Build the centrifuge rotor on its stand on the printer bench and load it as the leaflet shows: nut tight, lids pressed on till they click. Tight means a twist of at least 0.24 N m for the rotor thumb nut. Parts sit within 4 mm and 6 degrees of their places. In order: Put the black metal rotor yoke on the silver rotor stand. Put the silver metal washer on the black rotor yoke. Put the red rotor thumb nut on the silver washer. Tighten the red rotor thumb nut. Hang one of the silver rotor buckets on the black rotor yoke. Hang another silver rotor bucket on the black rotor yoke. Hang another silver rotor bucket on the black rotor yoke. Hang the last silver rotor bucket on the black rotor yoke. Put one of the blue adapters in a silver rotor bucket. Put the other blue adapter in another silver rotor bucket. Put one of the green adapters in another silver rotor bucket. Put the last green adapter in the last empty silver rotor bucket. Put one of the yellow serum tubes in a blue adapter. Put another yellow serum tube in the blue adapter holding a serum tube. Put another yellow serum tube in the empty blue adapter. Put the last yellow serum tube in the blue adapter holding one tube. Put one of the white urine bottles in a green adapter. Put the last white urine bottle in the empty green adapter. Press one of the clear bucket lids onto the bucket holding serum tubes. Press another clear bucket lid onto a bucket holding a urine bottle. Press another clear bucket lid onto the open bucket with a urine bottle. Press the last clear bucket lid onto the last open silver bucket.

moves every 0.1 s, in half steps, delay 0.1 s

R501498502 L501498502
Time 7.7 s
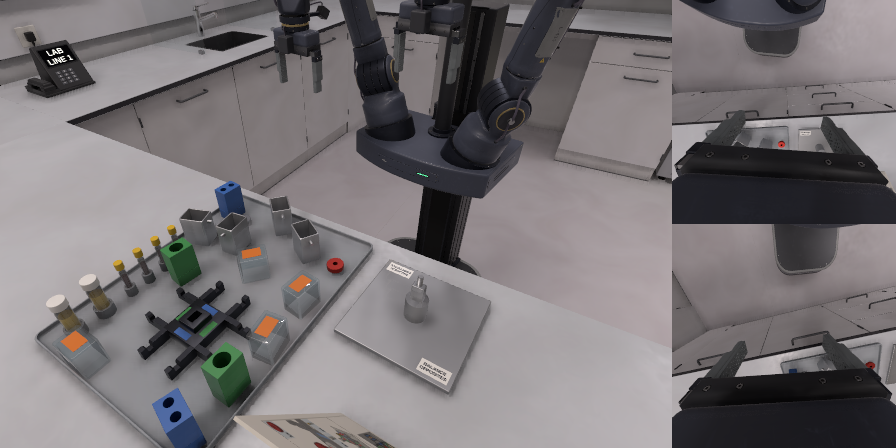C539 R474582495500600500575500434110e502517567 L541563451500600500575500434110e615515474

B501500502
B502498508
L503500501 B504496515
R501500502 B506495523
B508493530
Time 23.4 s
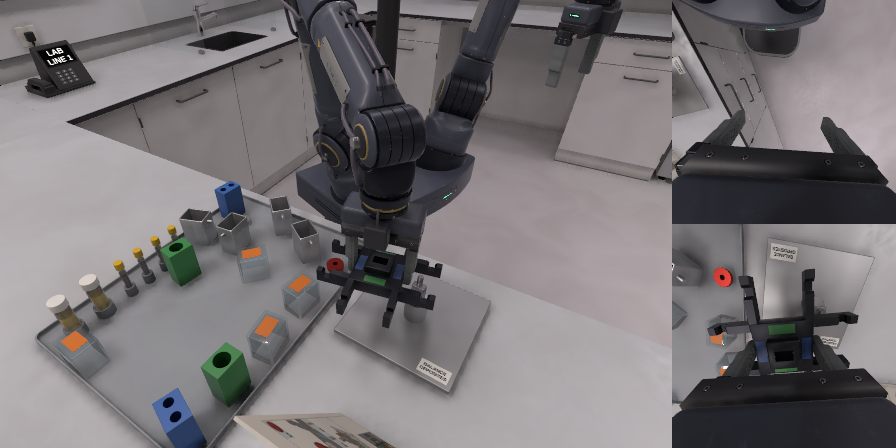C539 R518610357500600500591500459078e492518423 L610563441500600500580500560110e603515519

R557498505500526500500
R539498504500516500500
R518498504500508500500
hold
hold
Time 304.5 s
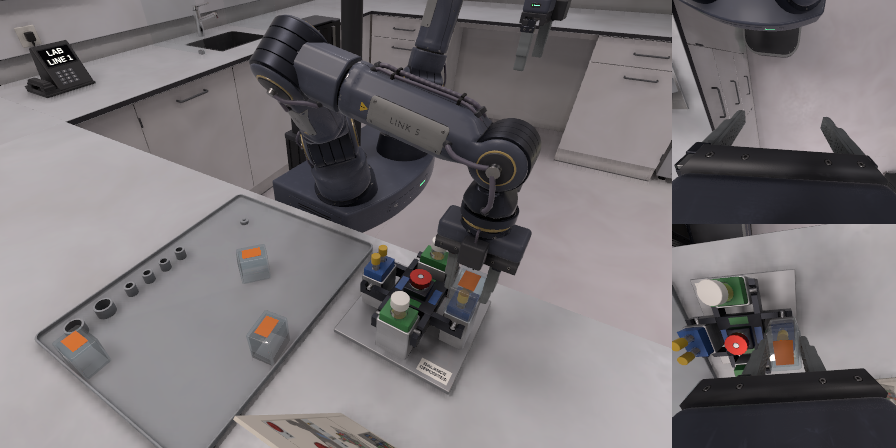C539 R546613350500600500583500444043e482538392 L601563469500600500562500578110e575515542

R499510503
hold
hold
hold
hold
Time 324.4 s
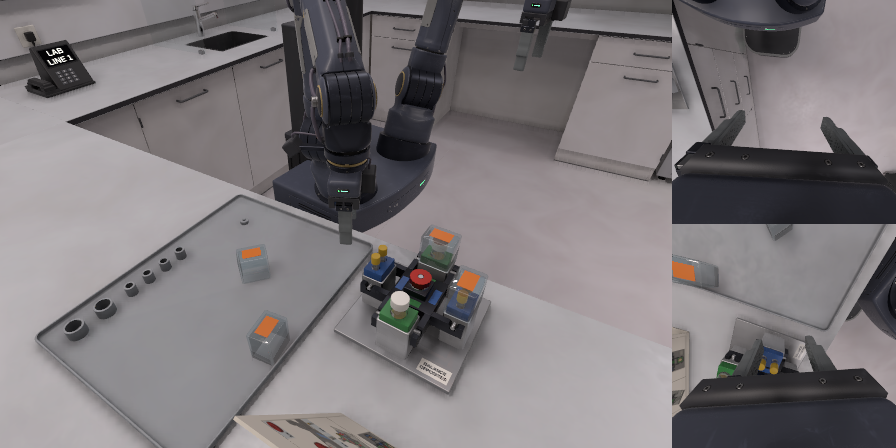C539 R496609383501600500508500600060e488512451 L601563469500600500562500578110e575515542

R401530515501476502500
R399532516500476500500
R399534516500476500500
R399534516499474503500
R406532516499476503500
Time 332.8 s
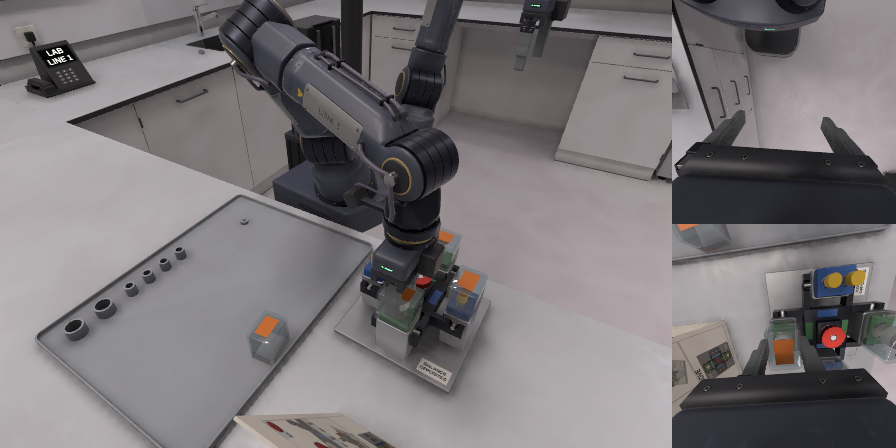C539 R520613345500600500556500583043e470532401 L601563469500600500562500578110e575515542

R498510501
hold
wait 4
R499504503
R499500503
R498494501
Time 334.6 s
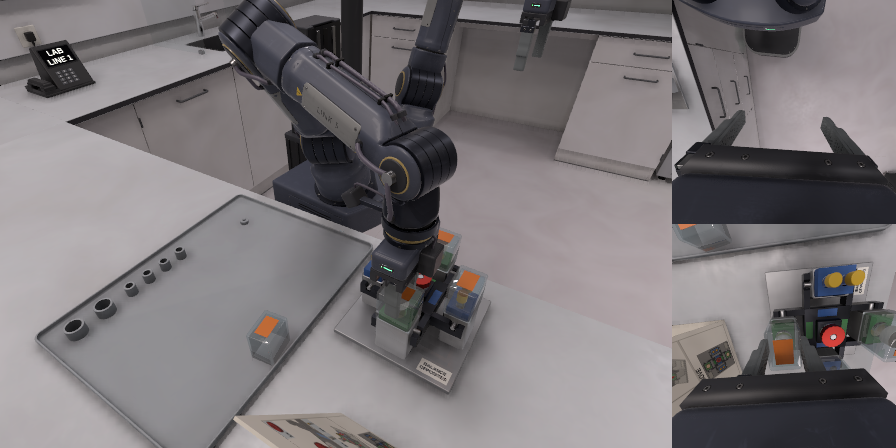C539 R520612345500600500556500583043e470532402 L601563469500600500562500578110e575515542

R503504501500500500515
R501504502500500500512
hold
hold
R499496503
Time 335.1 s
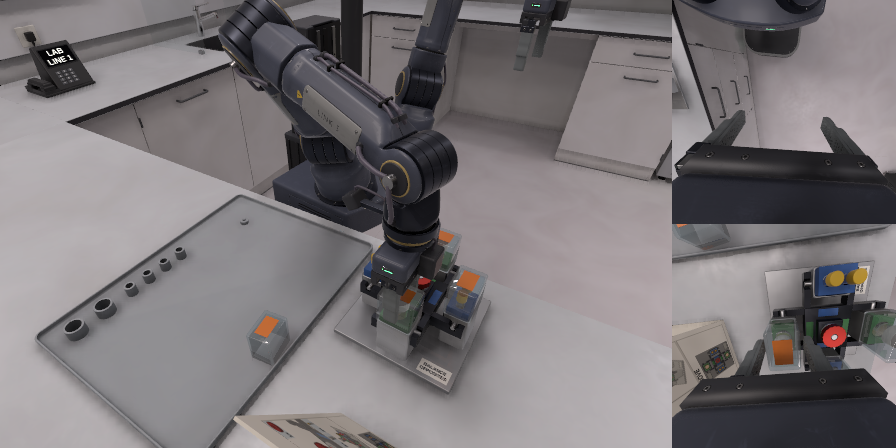C539 R520613344500600500556499583055e470532401 L601563469500600500562500578110e575515542

R501482504e496500501
R501464504500502500505e496496508
R497448503500514500500
R492440503500528500500
R486446503500536500500
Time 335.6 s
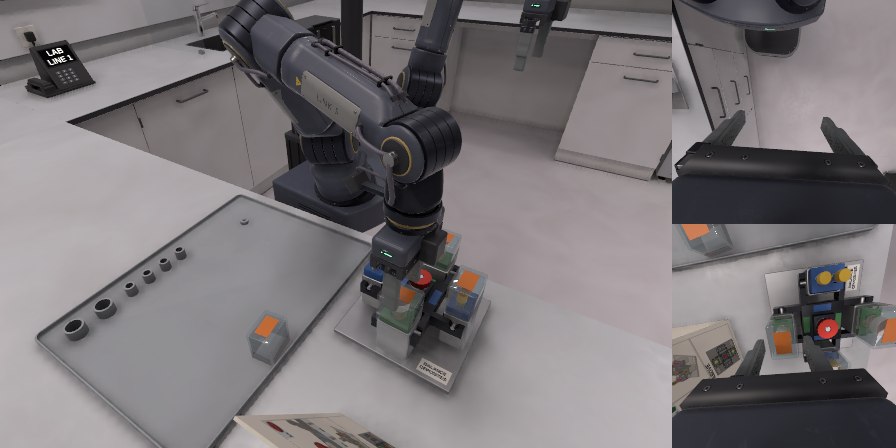C539 R520605345500600500561499579055e470531403 L601563469500600500562500578110e575515542

R481458501500536500500
R472472500500536500500
R467484502500536500500
R460496500500536500500
R453508500500536500500
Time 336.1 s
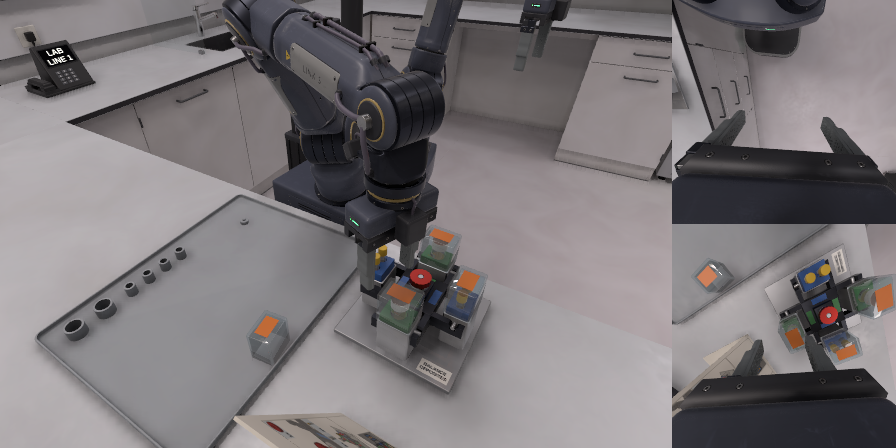C539 R513597344501600500585499553060e471527409 L601563469500600500562500578110e575515542

R447520500500536500500
R441526501500536500500
R438532499500536500500
R438534499498534501500
R436536500498536501500
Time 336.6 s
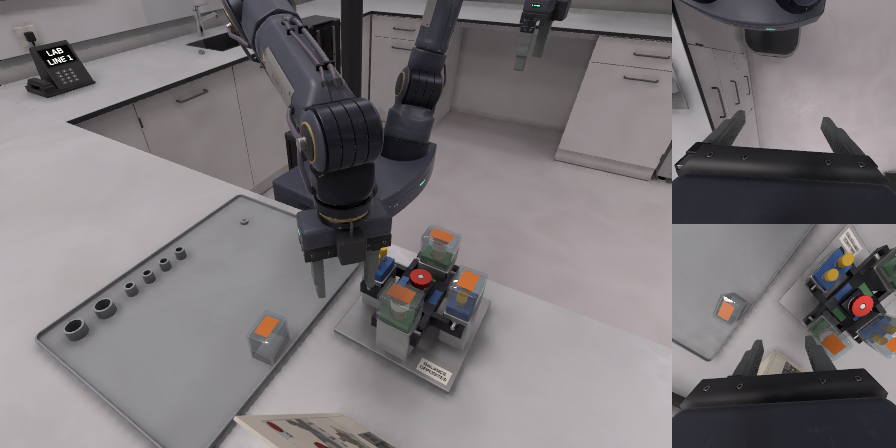C539 R496605343501600500598499519060e469524414 L601563469500600500562500578110e575515542

R435536498500536500500
R435536498500536500500
R435536498500536500500
R436536500500536500500e483510494
R440536499500534500500
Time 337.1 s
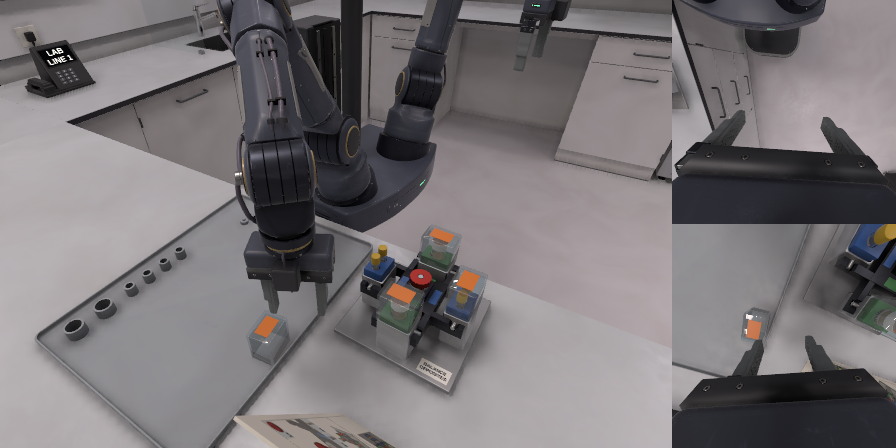C539 R480614343501600500599499488060e467525414 L601563469500600500562500578110e575515542

R440534499501534502500
R442532500501532502500
R455524500498526501500
R468516501498518501500
R486506503
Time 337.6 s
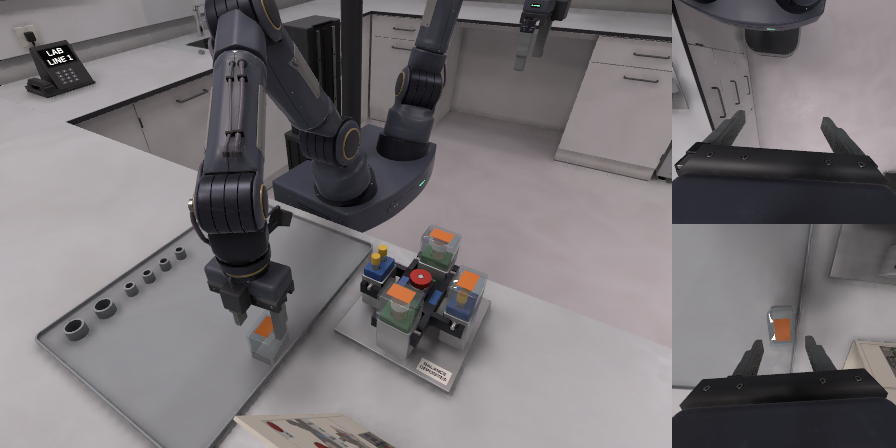C539 R466623342500600500592500460060e463528412 L601563469500600500562500578110e575515542

R497500503500502500500
hold
hold
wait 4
R506500511
R511502517
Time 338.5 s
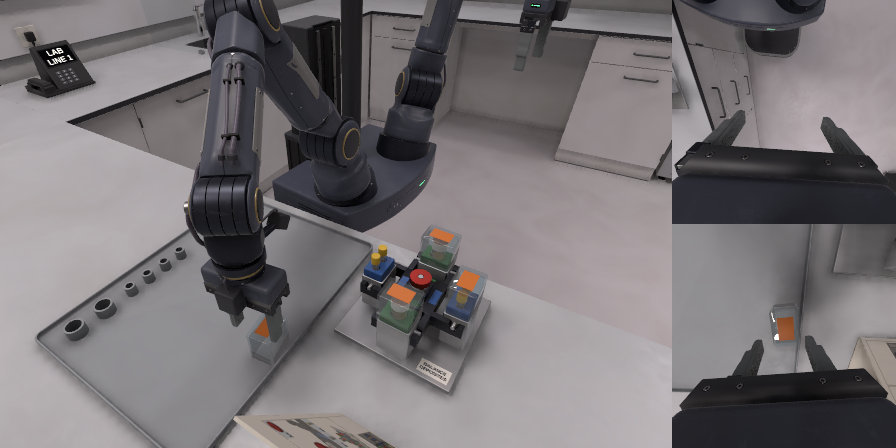C539 R465624342500600500591500458060e463528412 L601563469500600500562500578110e575515542

R513504519
R510506516
R506512511500498500500
R502520506
R501528504
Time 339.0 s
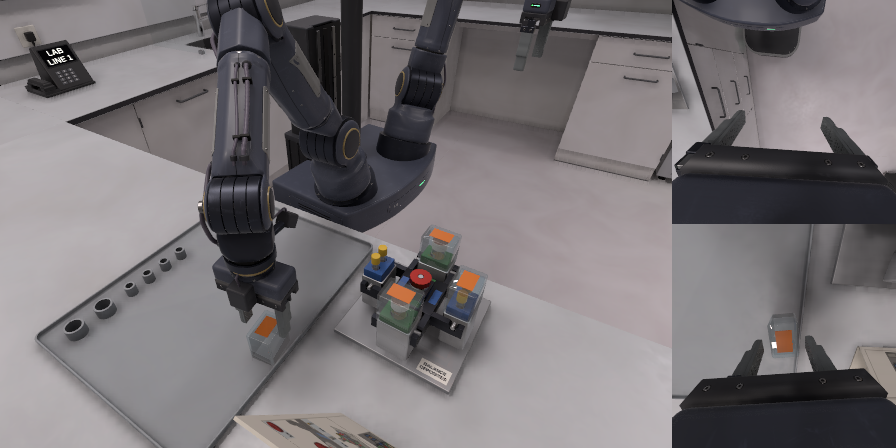C539 R467627345500600500591500459060e464527412 L601563469500600500562500578110e575515542

R501528504
R501522502
R499516503
hold
hold
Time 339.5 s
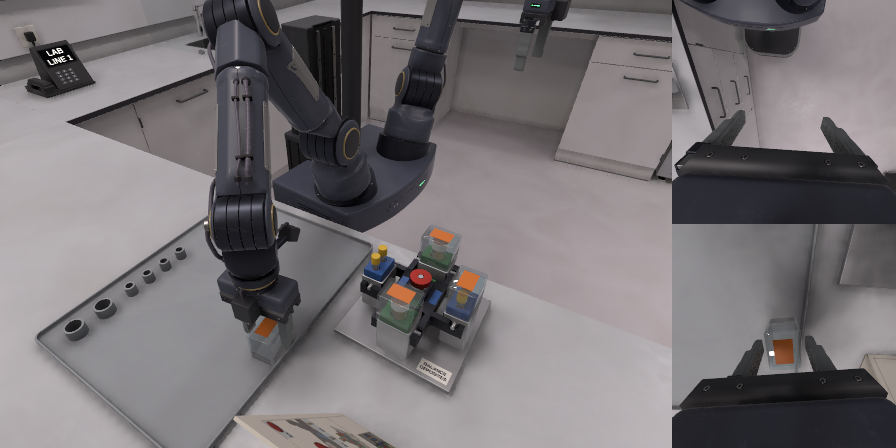C539 R468633345500600500591500459060e463529410 L601563469500600500562500578110e575515542

R501498502500500500460
R501498502500500500460
R501498502500500500460
R499498503500500500460
R499498503500500500460
R499498503498500501490
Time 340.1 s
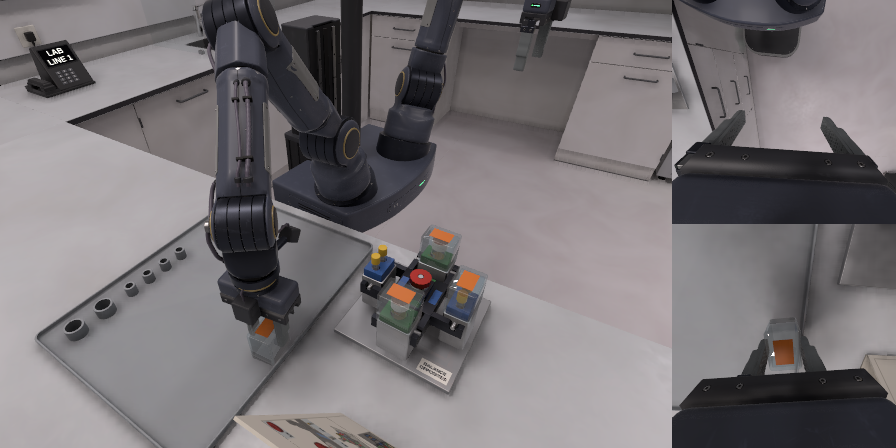C539 R468633345500600500591500459044e463530410 L601563469500600500562500578110e575515542

R501494502498500501490
R501478502500500500490
R501458502
R501436504499502498500
R501422504
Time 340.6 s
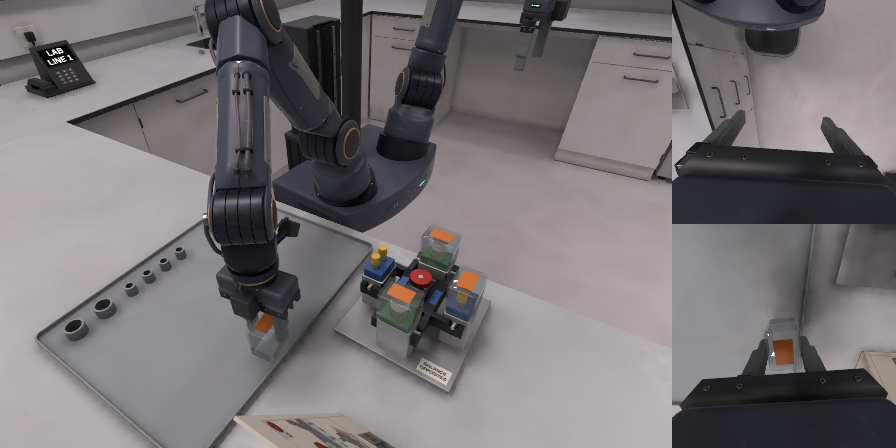C539 R468627345500600500591500459043e465526413 L601563469500600500562500578110e575515542

R502432506502502499500
R504450505
R504474505502502499500
hold
hold
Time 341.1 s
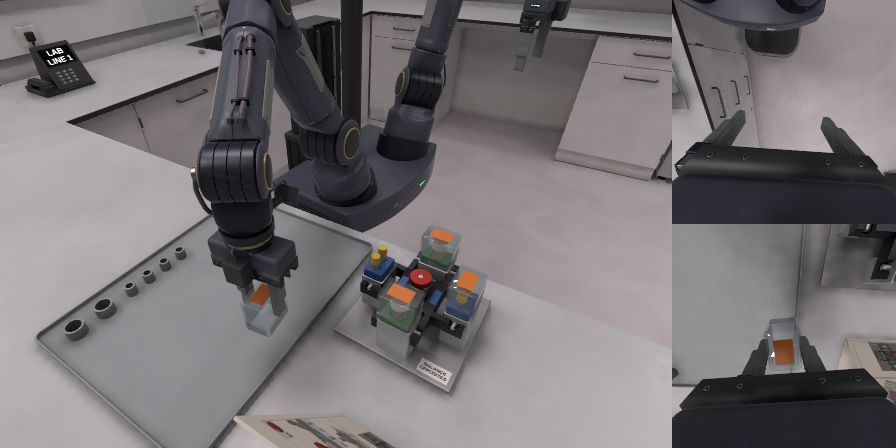C539 R469614346501600501590500457043e467524417 L601563469500600500562500578110e575515542

hold
R507484506
R515466512502502499500
R533448520502504499500
R549442529503506497500
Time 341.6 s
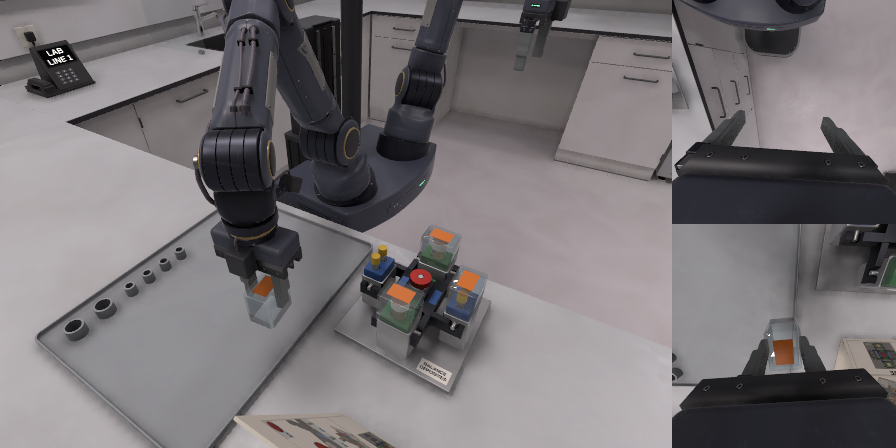C539 R471609347501600502590500456043e468523419 L601563469500600500562500578110e575515542

R565450538503506497500
R580458543504506499500
R583468546504506499500
R584474548505506496500
R584476548505506496500
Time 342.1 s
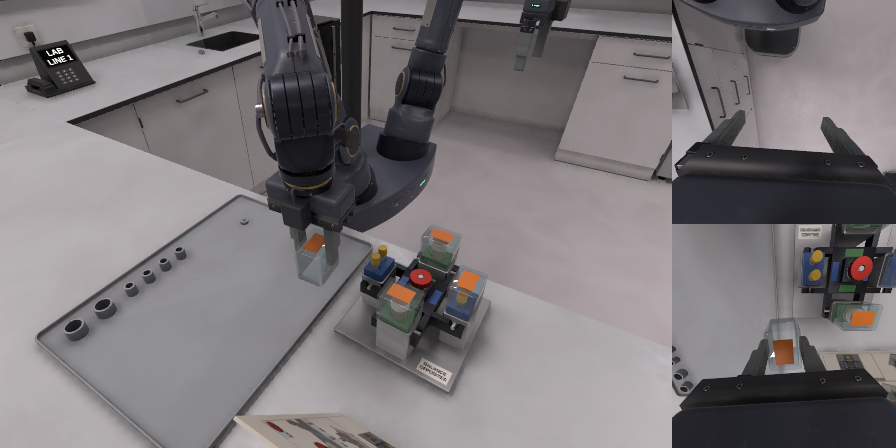C539 R493597359503600505587499450043e475517429 L601563469500600500562500578110e575515542

R584480548503506497500
R579496546504506499500
R567514537504506499500
R545536524503506497500
R525550516503504497500
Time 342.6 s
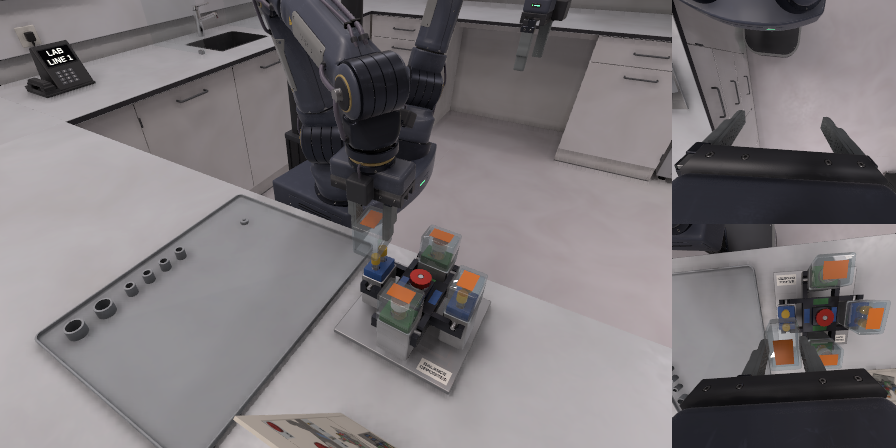C539 R512597368505600508584500446043e475516431 L601563469500600500562500578110e575515542

R510546509503502497500
R502530506502502499500
R499514503
hold
hold
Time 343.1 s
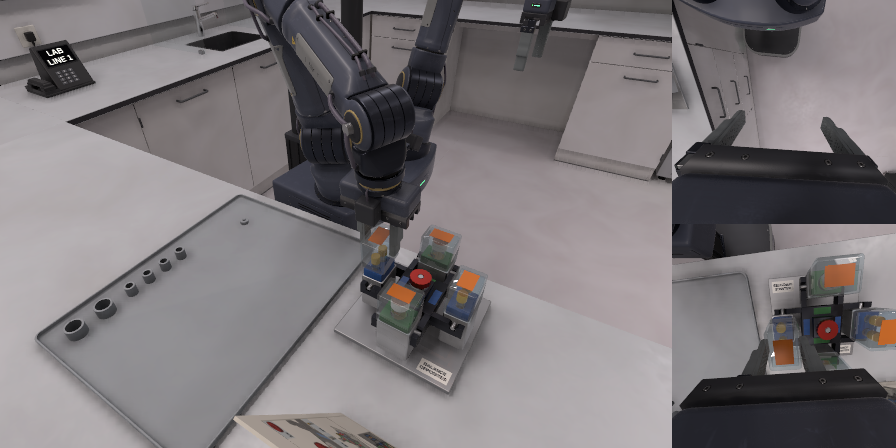C539 R514606370506599509583500444043e474518427 L601563469500600500562500578110e575515542

R499498503
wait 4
R499504503
R497510503
R497512503
R499512503
R502508506
R503506509
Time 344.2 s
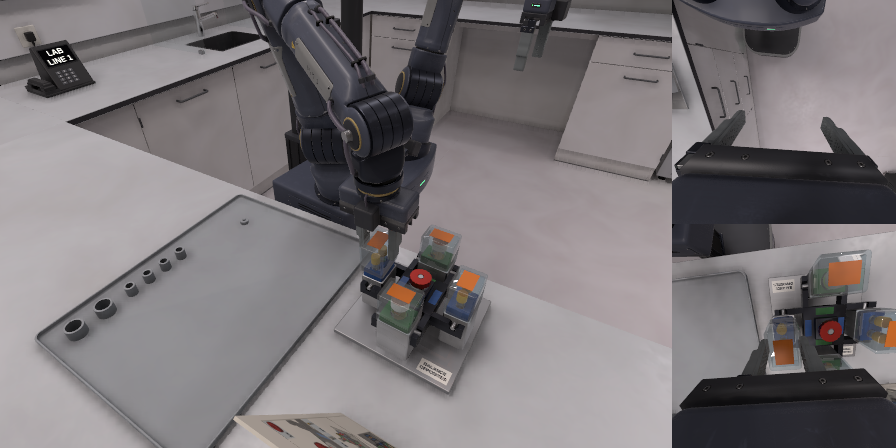C539 R514609370506599509583500444043e474518425 L601563469500600500562500578110e575515542

R503506508494500502500
R502508506489500506500
R501510504488500507500
R501510504488500507500
R501508502491500505500
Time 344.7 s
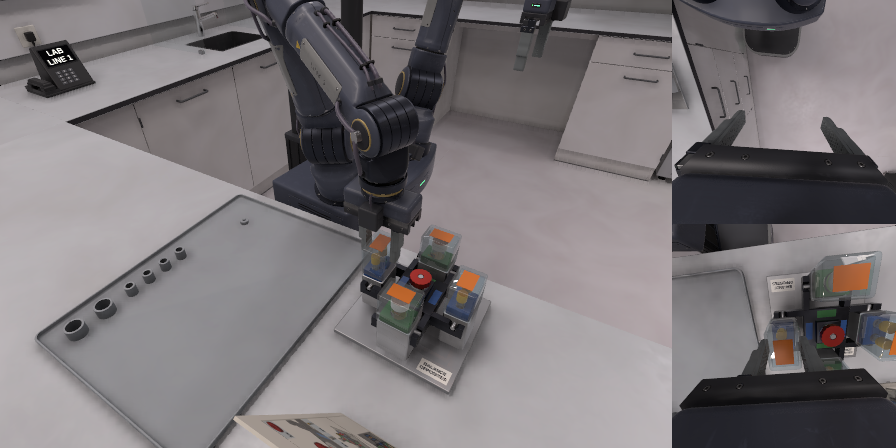C539 R515612371502600502583500444043e474518427 L601563469500600500562500578110e575515542

R499506503
R499508503
R499510503
hold
hold
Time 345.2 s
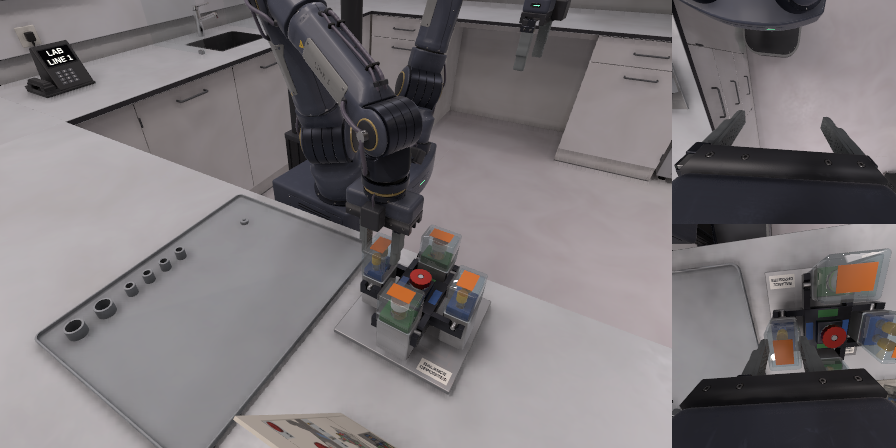C539 R515613371500600500583500444043e474518427 L601563469500600500562500578110e575515542

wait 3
R499504503
R499498503
R499494503
R499490503
R501490502
hold
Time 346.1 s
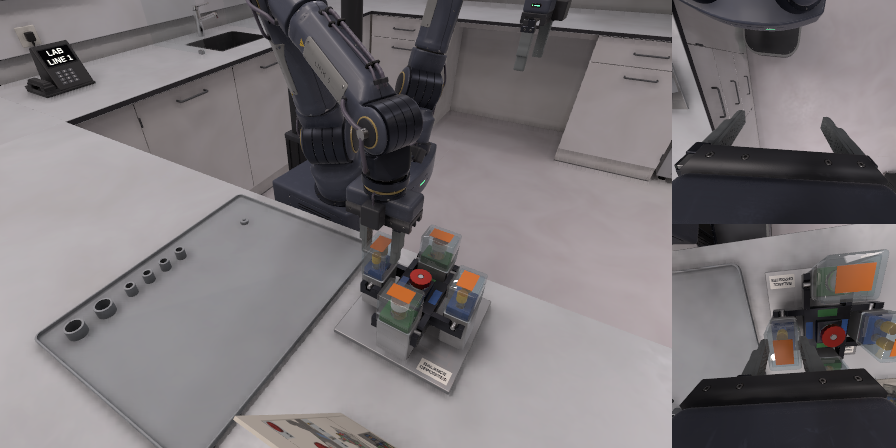C539 R515612371500600500583500444043e474518428 L601563469500600500562500578110e575515542

R499496503
R499496503
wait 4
R498502501
R498506501500500500514
R498504501500500500512
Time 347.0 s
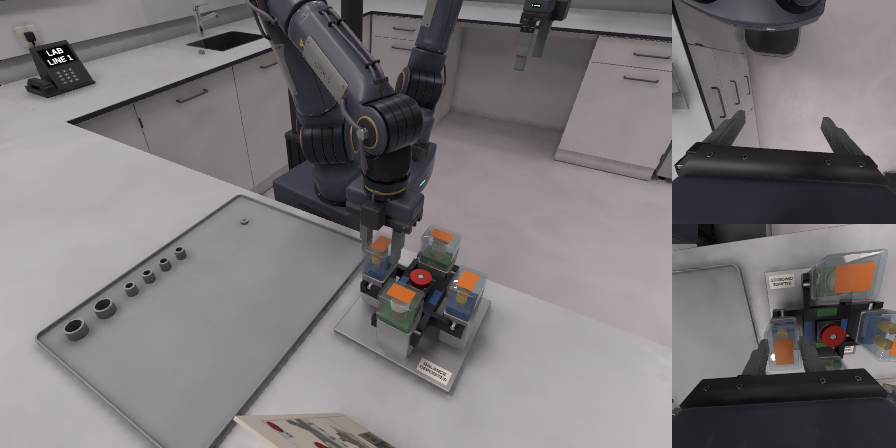C539 R515613371500600500583500444043e474518427 L601563469500600500562500578110e575515542

R499500503
hold
R499496503
R499480503
R497460503500500500540
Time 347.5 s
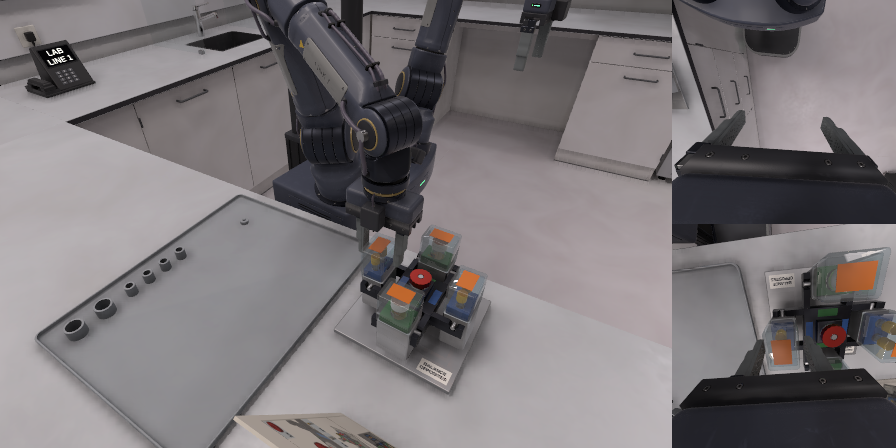C539 R515611371500600500583500444055e474517428 L601563469500600500562500578110e575515542

R491436503500500500540
R482418502500500500540
R458416501500500500540
R432430502500500500538
R413452500
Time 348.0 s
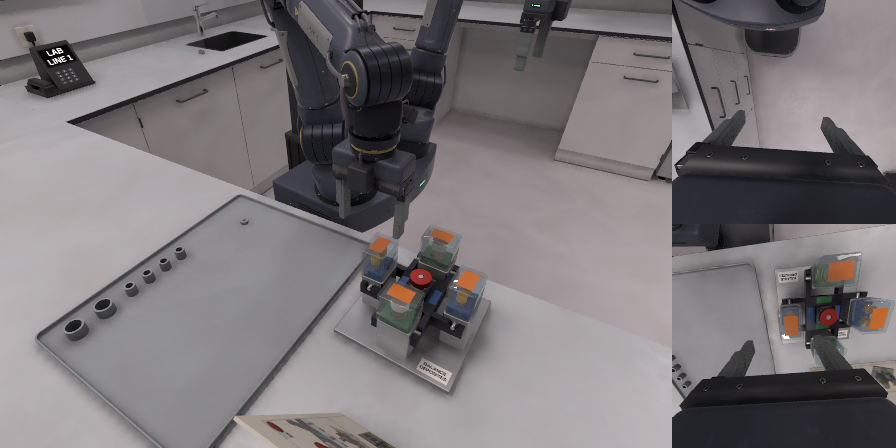C539 R508594371500600500583499444094e476515438 L601563469500600500562500578110e575515542

R404474501
R409486502
R419492500
R441494501
R462496501
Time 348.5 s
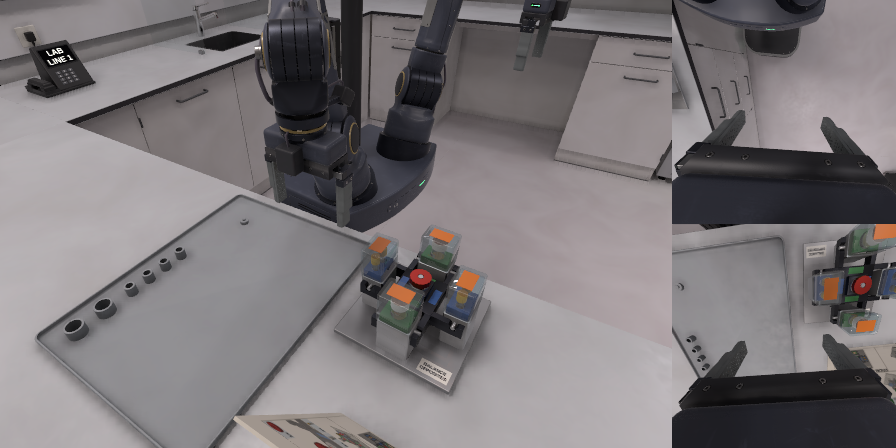C539 R485588371501600500583499444110e480513447 L601563469500600500562500578110e575515542

R482498502
R492500503
hold
hold
hold
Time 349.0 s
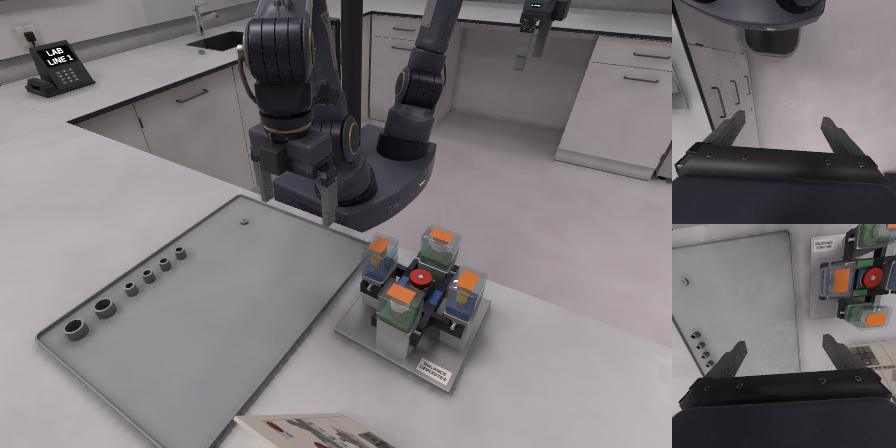C539 R481588371500600500583500444110e480513447 L601563469500600500562500578110e575515542

hold
hold
hold
hold
hold
